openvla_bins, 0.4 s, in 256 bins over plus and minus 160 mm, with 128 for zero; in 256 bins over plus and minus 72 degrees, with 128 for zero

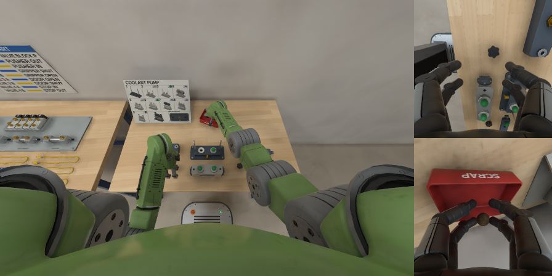R 30 -164 993, -12 -2 99, -95 -29 -12, 19, tips 18 -17 146, 18 17 147, -18 18 147, -18 -18 147. L -174 151 725, 0 50 87, 0 -87 50, 74, tips 19 45 147, 18 -45 147, -18 -45 146, -18 45 147. Base. Head 0 60. Camera 845, 0 -50 -87

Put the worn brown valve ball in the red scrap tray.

128 133 142 128 128 128 37 128 128 128 128 128 128 128 127 128 128 129 127 128 128 128 128 128 128 151 128 128 128 128 128 128 128 128 128 128 128 128 128 128 128 128 128
